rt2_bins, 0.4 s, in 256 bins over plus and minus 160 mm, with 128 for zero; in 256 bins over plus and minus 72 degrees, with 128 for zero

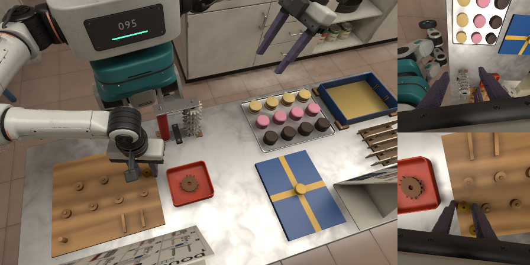R 446 -83 904, 0 1 -100, -42 -91 0, 40. L 355 331 1114, 4 -42 -91, 100 9 0, 72. Base. Camera 741 -61 1573, -46 22 -86, 40 92 2

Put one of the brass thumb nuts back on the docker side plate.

0 128 128 127 128 128 128 221 128 128 128 128 128 128 111 128 128 128
